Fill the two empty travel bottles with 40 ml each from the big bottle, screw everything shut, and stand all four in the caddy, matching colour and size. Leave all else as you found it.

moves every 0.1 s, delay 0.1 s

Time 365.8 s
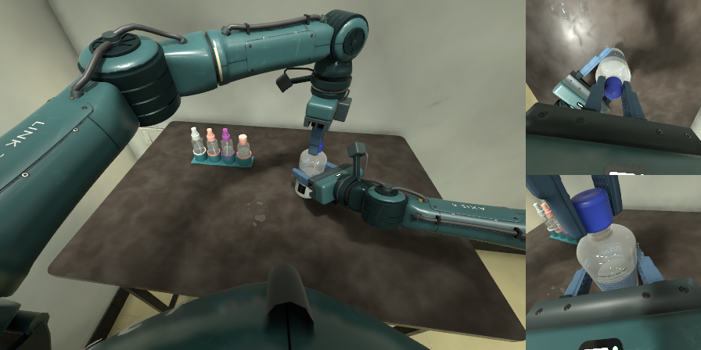C545 R529592353457534584589500546063e620560276 L533575348499600500552501585027e463526318 E505545

L499501499500549500500
L499501499500549500500
L500500499500549500500
L500500500499549501500e501501499
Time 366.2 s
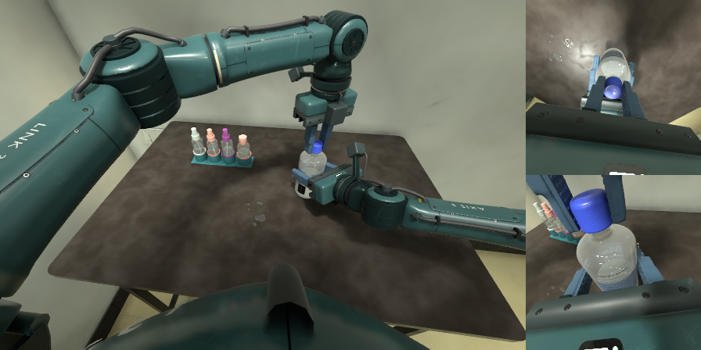C545 R529592353457534584589500546063e620560276 L533575348499600501595501532027e463527318 E505545

L499500500499549501500
L498500500500549500500
L498501499500548500500
L498501499500548501500e498501500
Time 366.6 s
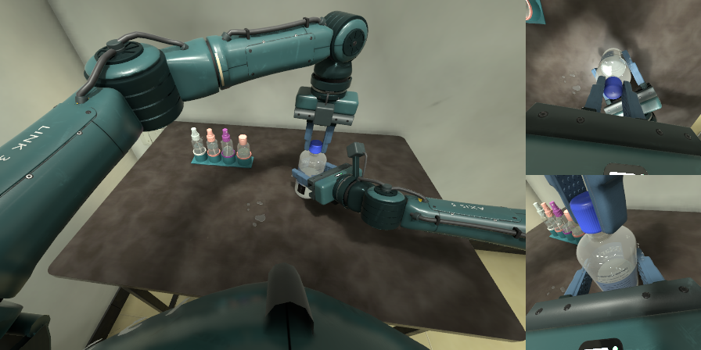C545 R528592353457534583589500546063e620560277 L532575347500600502593501463027e463528318 E505545

L498501499500549501500
L498501500499549501500
L498501500499549501500
L499501500500548501500e501500500
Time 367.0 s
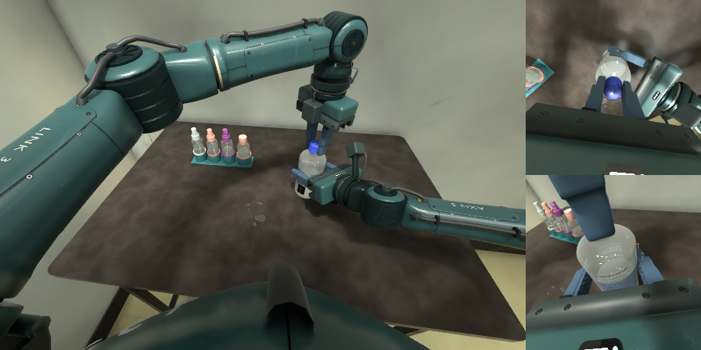C545 R528592353457534583589500546063e620560277 L531575347501600502547501412027e463529318 E505545

L499501500500549501500
L499501500500549501500
L499501500500549501500
L498501500500545500500e499501501
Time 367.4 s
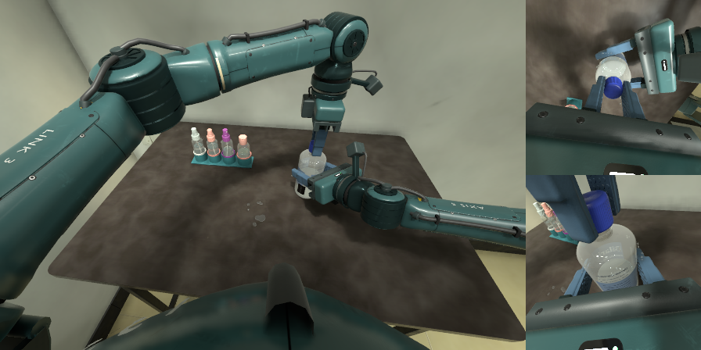C545 R528592353457534583589500546063e620560277 L531575347501600501480502402027e463530318 E505545

L498501500500529500500
hold
L499501501500502501500
hold
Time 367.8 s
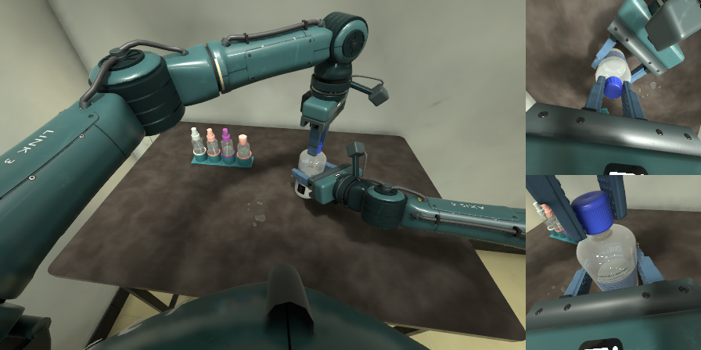C545 R529592353457534583589500546063e620560277 L531575348502600501441502420027e463530318 E505545

hold
L498501501500518500500
L498501501500536500500
L498501501500544501500
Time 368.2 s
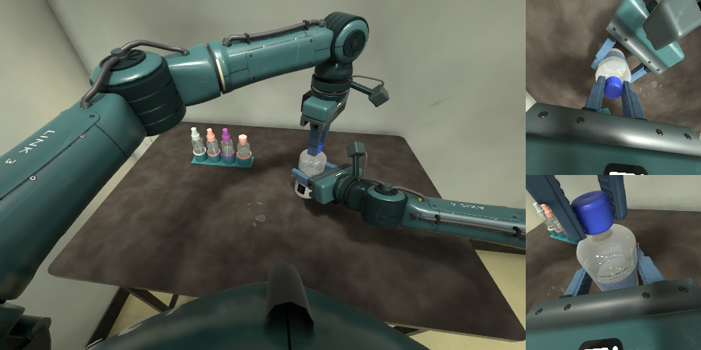C545 R529592353457534583589501546063e620560277 L531575348502600501433502425027e463530318 E505545

L498502501500544501500e500499500
L499502501500544500500
L499502502500541500500
L499502502500527501500
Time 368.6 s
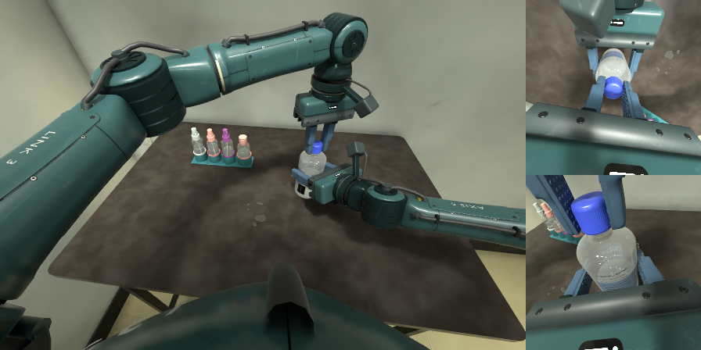C545 R529592353457534583589501546063e620560277 L531575349502600499402502479027e463531319 E505545

hold
hold
hold
L499501501500517500500
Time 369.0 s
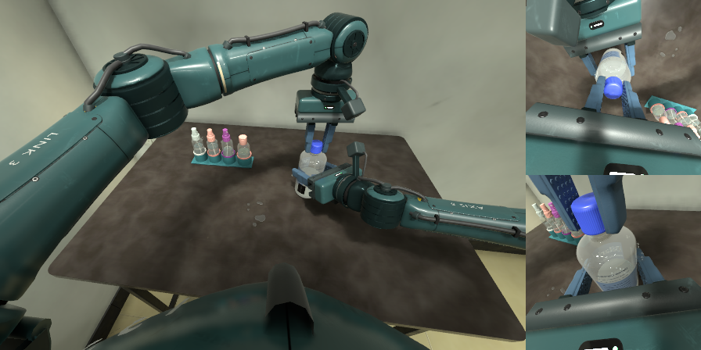C545 R529592353457534584589501545063e620560277 L531575349501600499400501502027e464531318 E505545

L499501501500533500500
L499501500500540500500e499499500
L499501500500541500500
L499501499500544500500
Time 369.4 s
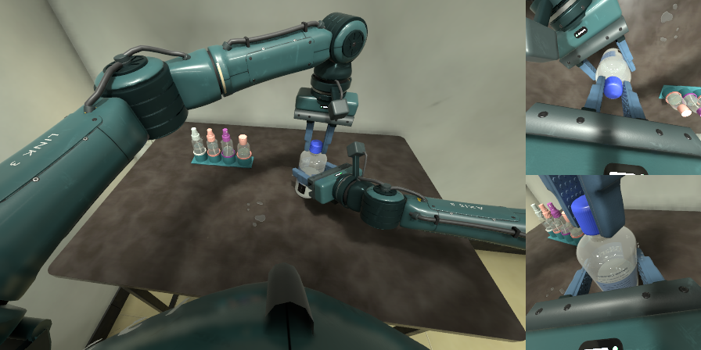C545 R529592353459534584590500544063e620560277 L531575349501600499407502536028e463531318 E505545

L499501499500541500500
L499501499500527501500
hold
hold
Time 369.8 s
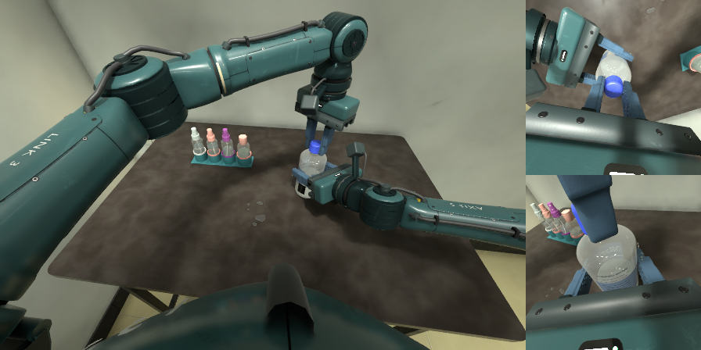C545 R529592353459534584590500544063e620560277 L532575349500600499435501576028e463532318 E505545

L499501500500503500500
L499501500500503500515
hold
hold
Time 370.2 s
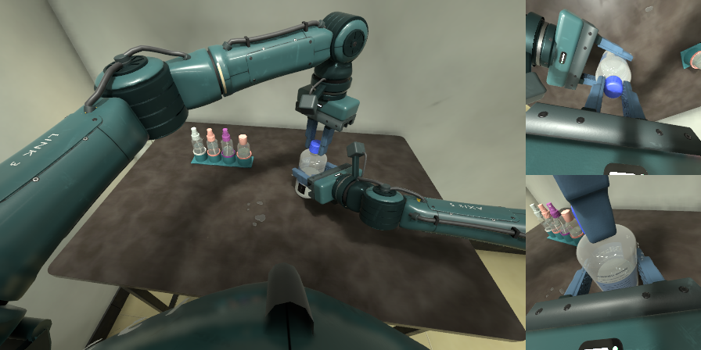C545 R529592353459534584590500544063e620560277 L532575349500600499436501577029e463532318 E505545

hold
hold
L500495500500498500500
L500488499500494500500
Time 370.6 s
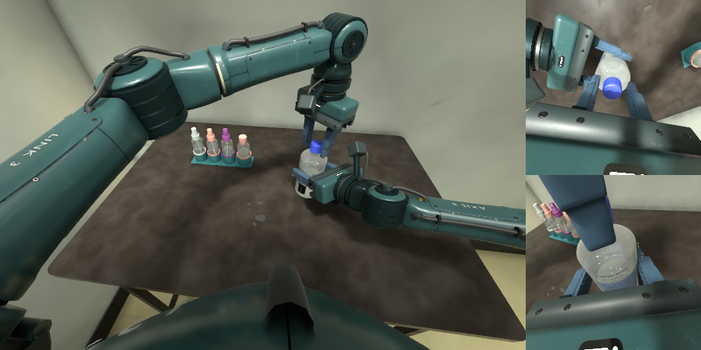C545 R529592353457534583589501546063e620560276 L532575349500600499438501578042e463532319 E505545

L500480499500487500500
L500476499500481500500e503484497
L499479500500479500500e502485497
L498484501500479500500
